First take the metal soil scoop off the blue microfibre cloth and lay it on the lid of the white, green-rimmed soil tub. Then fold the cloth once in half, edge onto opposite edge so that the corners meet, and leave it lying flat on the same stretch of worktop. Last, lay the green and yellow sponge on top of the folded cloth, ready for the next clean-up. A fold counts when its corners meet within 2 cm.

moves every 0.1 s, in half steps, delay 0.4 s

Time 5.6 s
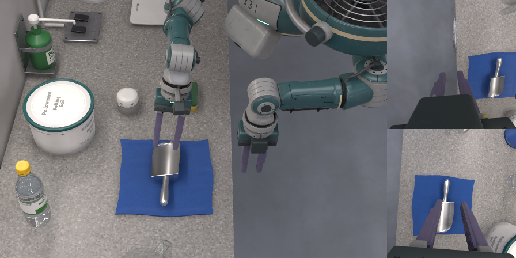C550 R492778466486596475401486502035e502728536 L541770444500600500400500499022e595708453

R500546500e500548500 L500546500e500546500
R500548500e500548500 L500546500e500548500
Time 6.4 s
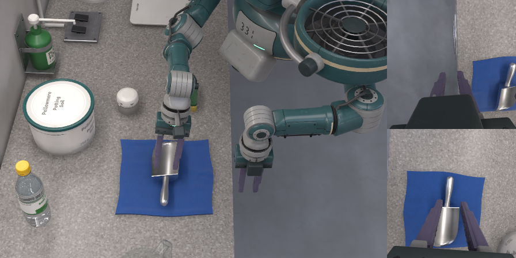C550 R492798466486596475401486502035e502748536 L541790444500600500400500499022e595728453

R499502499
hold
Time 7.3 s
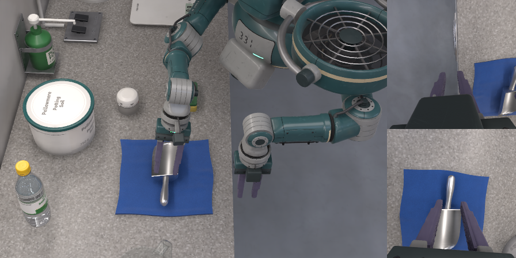C550 R492802466486596475401486502035e502755535 L541794444500600500400500499022e595734453

R501532514
R500516511
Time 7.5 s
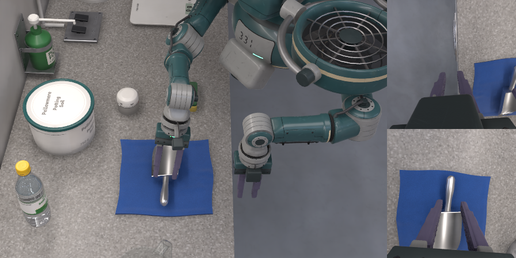C550 R491807465485596475401486504035e503756535 L541794444500600500400500499022e595734453

hold
R500500500500502500497
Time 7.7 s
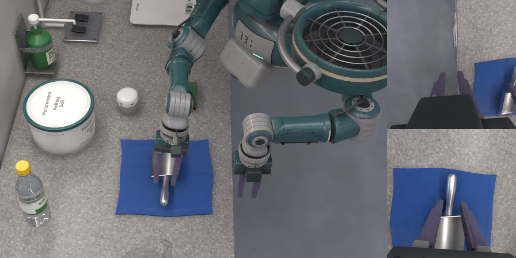C550 R491814465485596474401486505032e504759536 L541794444500600500400500499022e595734453

R499500501500502500468
hold
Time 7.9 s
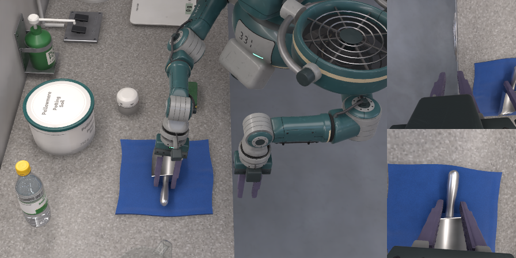C550 R491818466485595474401486504032e503761537 L541794444500600500400500499022e595734453

hold
hold
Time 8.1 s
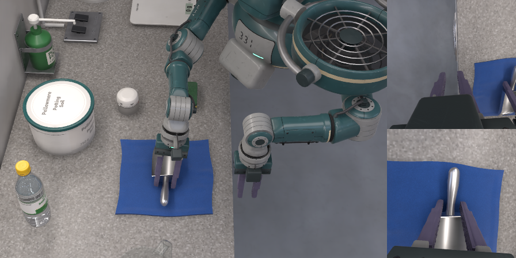C550 R491818467485595474401486504032e503762538 L541794444500600500400500499022e595734453

hold
hold
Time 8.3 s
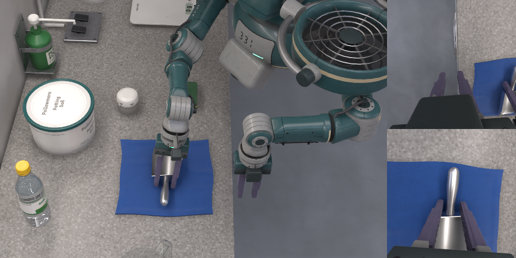C550 R491818467485595474401486505032e503762538 L541794444500600500400500499022e595734453

R500494500
R500466500
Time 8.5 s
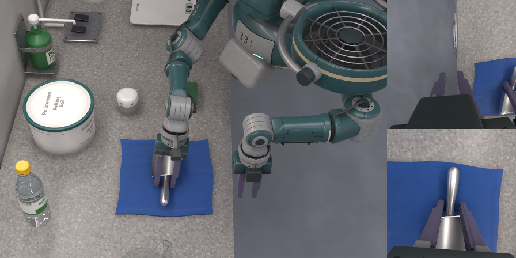C550 R491818467485595474401486505025e503762538 L541794444500600500400500499022e595734453

R500434500
R500418500
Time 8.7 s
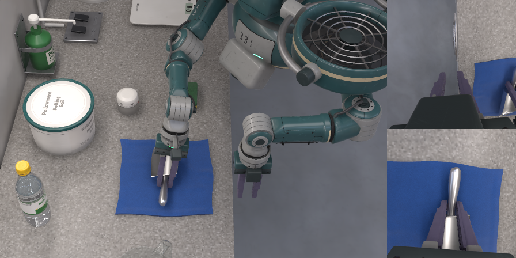C550 R491818467485595474401486505017e503762538 L541794444500600500400500499022e595734453

R501422499
R501452499
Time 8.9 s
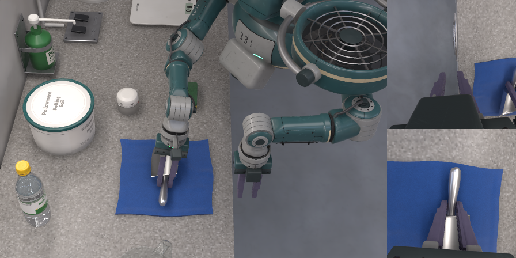C550 R491818467485595474401486505017e503762538 L541794444500600500400500499022e595734453

R500482500
hold
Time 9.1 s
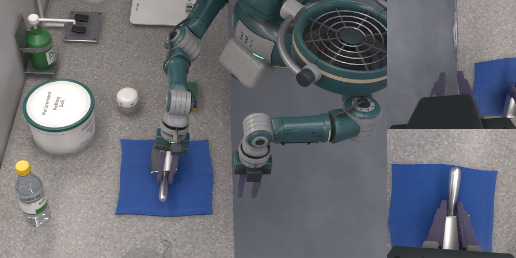C550 R491811467485595474401486505017e501760538 L541794444500600500400500499022e595734453

hold
R482472508500500503500
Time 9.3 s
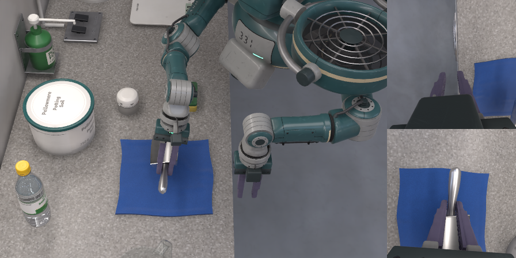C550 R491803467485595474401486505017e500756537 L541794444500600500400500499022e595734453

R462444517500500506500
R444422525502498507500
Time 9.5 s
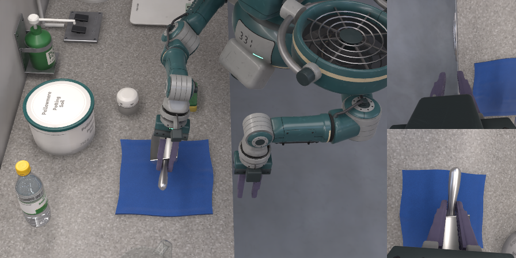C550 R491801467485595474401486505017e500755537 L541794444500600500400500499022e595734453

R433420531502498510500
R419430537500500511500
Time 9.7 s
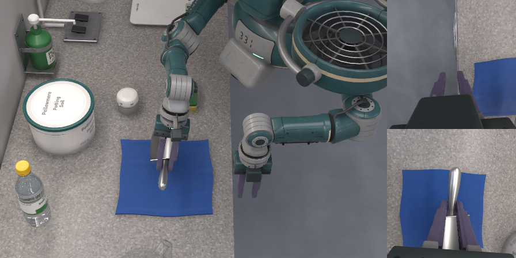C550 R491801467485595474401486505017e500755537 L541794444500600500400500499022e595734453

R411448543502500513500
R403472546502500513500
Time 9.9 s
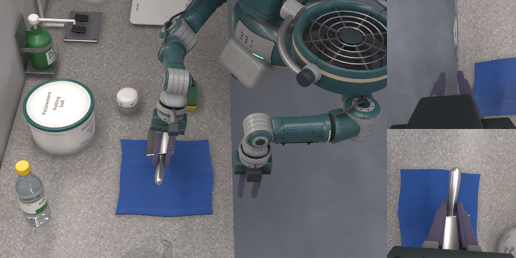C550 R487795469483595474401484505017e497753538 L541794444500600500400500499022e595734453

R398490548501500514500
R394500549502498515500
